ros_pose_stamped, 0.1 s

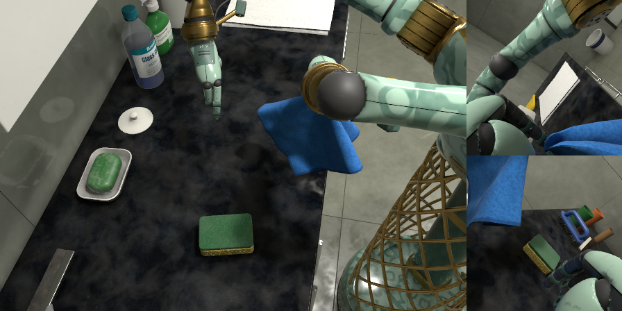R 410 -353 136, 0 0 -100, 47 88 0, 45, tips 12 0 105, 12 78 105, 5 37 62. L 317 -188 222, 0 -29 -96, 59 78 -24, 0, tips 11 -34 104, 13 -49 106, 6 -38 53. Camera 641 166 724, -26 -53 -81, -85 53 -7
right_pose: {position: {x: 0.4099, y: -0.3531, z: 0.1361}, orientation: {x: -0.242, y: -0.970, z: 0.000, w: 0.001}}
right_gripper: {position: 0.0446}
right_thumb: {thumb_x: 0.0125, thumb_y: 0.0003, thumb_z: 0.1046}
right_index: {index_x: 0.0125, index_y: 0.0783, index_z: 0.1052}
right_middle: {middle_x: 0.0053, middle_y: 0.0366, middle_z: 0.0623}
left_pose: {position: {x: 0.3168, y: -0.1879, z: 0.2220}, orientation: {x: 0.304, y: 0.941, z: -0.139, w: 0.042}}
left_gripper: {position: 0.0000}
left_thumb: {thumb_x: 0.0108, thumb_y: -0.0341, thumb_z: 0.1042}
left_index: {index_x: 0.0131, index_y: -0.0494, index_z: 0.1055}
left_middle: {middle_x: 0.0056, middle_y: -0.0376, middle_z: 0.0530}

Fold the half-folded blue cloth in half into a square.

right_pose: {position: {x: 0.4096, y: -0.3530, z: 0.1361}, orientation: {x: -0.242, y: -0.970, z: 0.000, w: 0.000}}
right_gripper: {position: 0.0449}
right_thumb: {thumb_x: 0.0125, thumb_y: 0.0004, thumb_z: 0.1046}
right_index: {index_x: 0.0123, index_y: 0.0782, index_z: 0.1049}
right_middle: {middle_x: 0.0053, middle_y: 0.0366, middle_z: 0.0624}
left_pose: {position: {x: 0.3171, y: -0.1882, z: 0.2221}, orientation: {x: 0.304, y: 0.941, z: -0.140, w: 0.044}}
left_gripper: {position: 0.0002}
left_thumb: {thumb_x: 0.0138, thumb_y: -0.0444, thumb_z: 0.1005}
left_index: {index_x: 0.0147, index_y: -0.0387, index_z: 0.1019}
left_middle: {middle_x: 0.0056, middle_y: -0.0375, middle_z: 0.0532}
